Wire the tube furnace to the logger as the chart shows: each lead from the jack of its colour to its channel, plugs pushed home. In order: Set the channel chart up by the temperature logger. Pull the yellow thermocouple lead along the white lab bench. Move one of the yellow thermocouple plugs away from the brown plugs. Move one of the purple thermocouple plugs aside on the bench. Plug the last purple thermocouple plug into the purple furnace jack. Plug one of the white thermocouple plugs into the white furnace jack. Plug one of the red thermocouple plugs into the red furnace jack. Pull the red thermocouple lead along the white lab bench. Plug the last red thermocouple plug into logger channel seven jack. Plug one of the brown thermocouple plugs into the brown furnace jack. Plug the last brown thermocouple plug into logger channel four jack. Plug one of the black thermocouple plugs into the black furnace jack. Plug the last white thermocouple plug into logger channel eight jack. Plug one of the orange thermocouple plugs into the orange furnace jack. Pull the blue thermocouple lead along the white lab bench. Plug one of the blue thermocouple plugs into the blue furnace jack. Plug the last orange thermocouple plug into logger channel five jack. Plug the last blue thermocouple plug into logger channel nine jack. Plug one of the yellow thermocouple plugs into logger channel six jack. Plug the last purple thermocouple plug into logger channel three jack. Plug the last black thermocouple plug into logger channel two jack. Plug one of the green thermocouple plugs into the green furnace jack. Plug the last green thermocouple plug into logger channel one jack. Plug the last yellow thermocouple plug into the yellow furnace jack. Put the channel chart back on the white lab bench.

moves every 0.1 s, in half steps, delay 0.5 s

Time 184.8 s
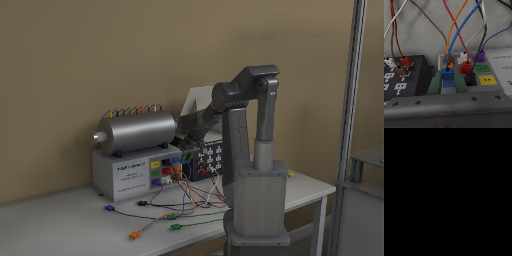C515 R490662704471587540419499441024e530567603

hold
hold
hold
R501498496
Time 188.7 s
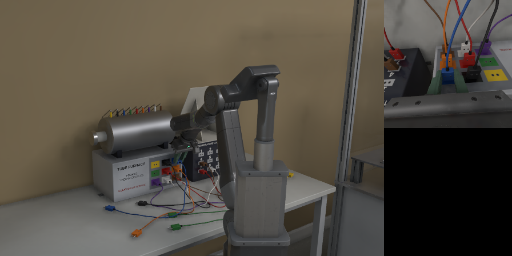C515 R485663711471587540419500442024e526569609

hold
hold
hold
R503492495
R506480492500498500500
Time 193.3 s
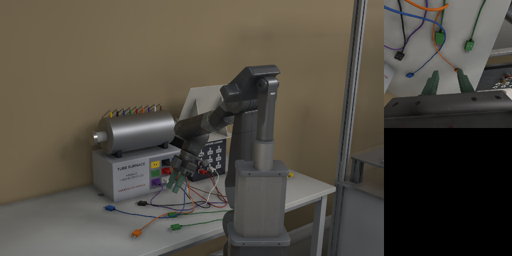C515 R476665628460587471559500420039e538561580

R473548466499482502500
R490538480499490502500
R499524492500494500500
R501510498
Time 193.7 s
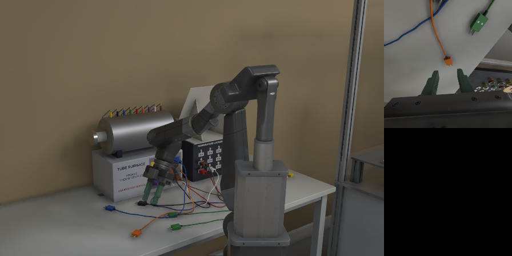C515 R457673611472587459583500444039e524564585

R500504500
hold
hold
R503506500499498502500
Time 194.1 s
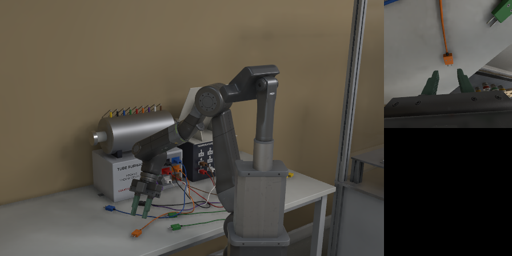C515 R451682604477587456589500454039e516566588

R502514497499496502500
R502528494500494500500
R500540493500494500500
R499542492499496502500
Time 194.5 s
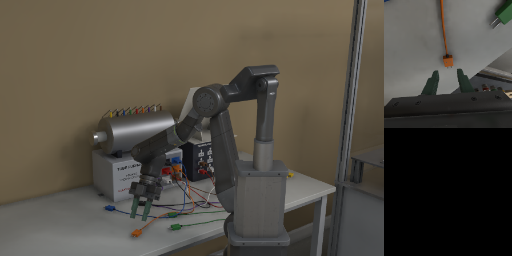C515 R451683604478587456589500455039e516566588

R497536493499496502500
R501526496500498500500
R502516497
R502506497
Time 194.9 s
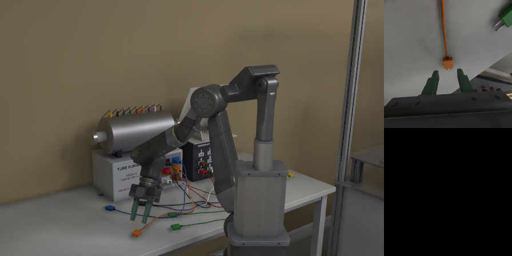C515 R451687603479587455591500458039e511568590

hold
hold
R500500500500500500461
hold
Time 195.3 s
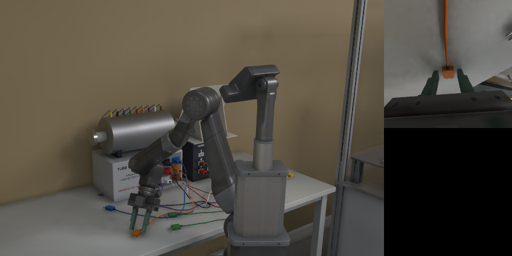C515 R450694602480586454592500460039e507570592

hold
R503498500
hold
hold
hold
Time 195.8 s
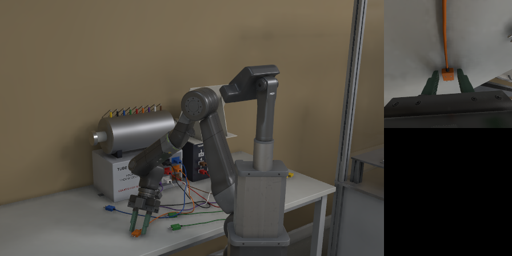C515 R450695602480586454592500460039e506570592

hold
R504486505500502500500
R506470512500504500500
R513442519500508500500
R522418528500514500500
R534402539500524500500
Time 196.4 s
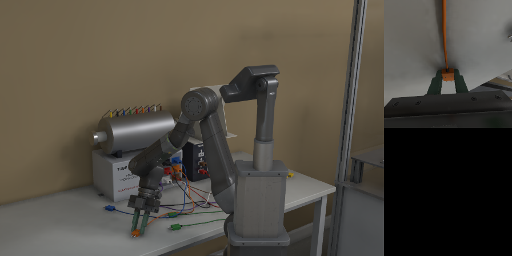C515 R450695602480586454592500460024e506570592

R544402551500532500500
R555404564500538500500
R562410574500544500500
R564416583500548500500
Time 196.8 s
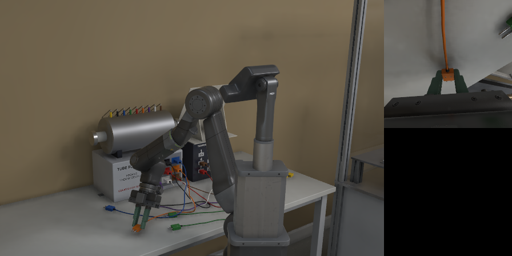C515 R452686605478586455590500456024e516566589

R563420587500550500500
R566420587500550500500
R571418583501550498500
R572420581501550498500
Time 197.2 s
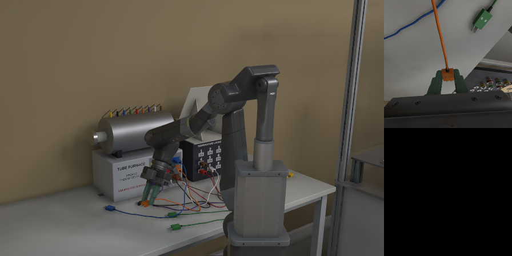C515 R462665617467586462576500435024e535562581

R573424580500552500500
R577434585500552500500
R581446590501552498500
R582470596501552498500
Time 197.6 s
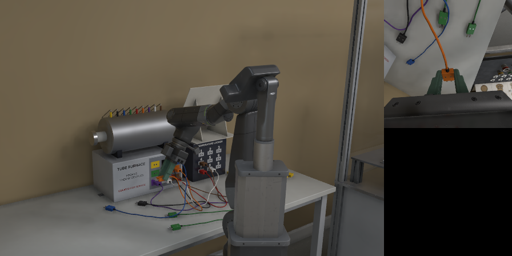C515 R476648635455586476547500412024e545561573

R583492597500550500500
R587512602500548500500
R587528605501544498500
R586542603501542498500
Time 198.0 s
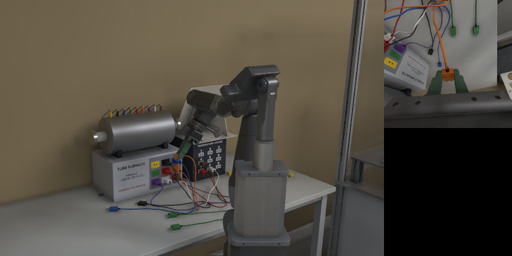C515 R492633653449586495511500401024e547561569

R584552599501540498500
R582556598501540498500
R578558600501540498500
R573562601501538498500
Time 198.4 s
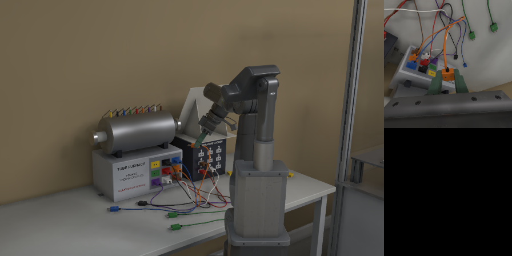C515 R510631673451586512476500403024e545561577

R565566601501538498500
R544574600501536498500
R520580598503534500500
R489586591503526500500
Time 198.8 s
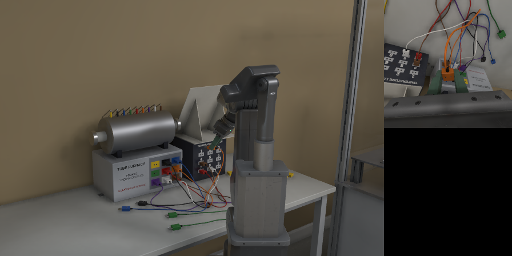C515 R527642694457586526449500414024e545563593

R466584582501518498500
R458570568500512500500
R460550555502508501500
R473526537
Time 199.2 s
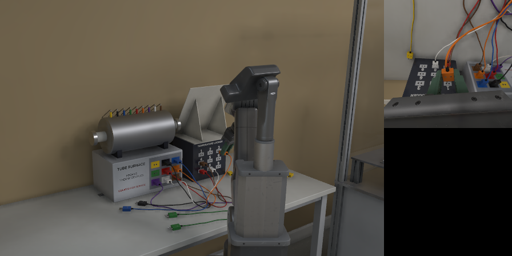C515 R539656715465587536428500431024e545569612

R485512521501502498500
R494502508
hold
R498500499
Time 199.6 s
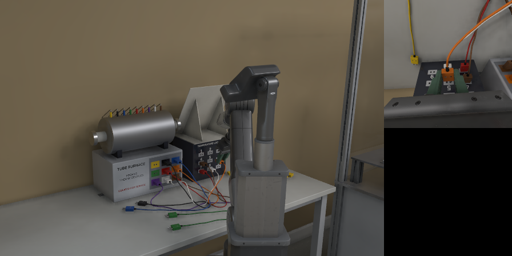C515 R533671732470587540420500441024e541576628

hold
hold
hold
R500498497
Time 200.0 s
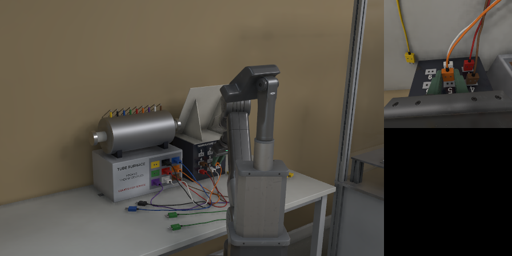C515 R530674736471587541419501442024e540578630

hold
hold
R500498497
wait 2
R501494498498500499500
R503492500494500498500
